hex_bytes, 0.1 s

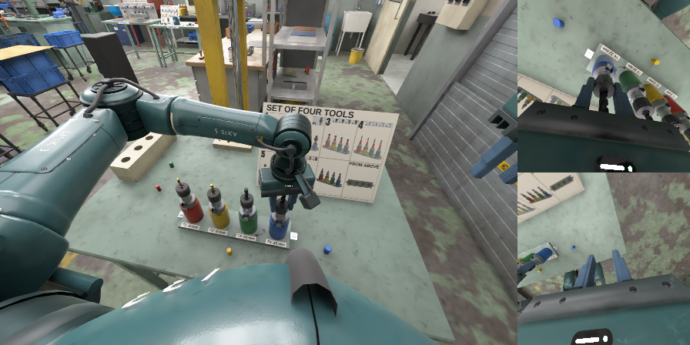R 391 215 209, 0 100 0, 95 -1 -32, 31. L 57 387 259, 0 100 0, -99 0 -13, 34. Base. Head 12 46. Camera 1318, 0 72 70, 100 0 0

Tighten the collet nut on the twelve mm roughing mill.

800800800800800800B887FD7FD80E80281CA73C78800800800800800
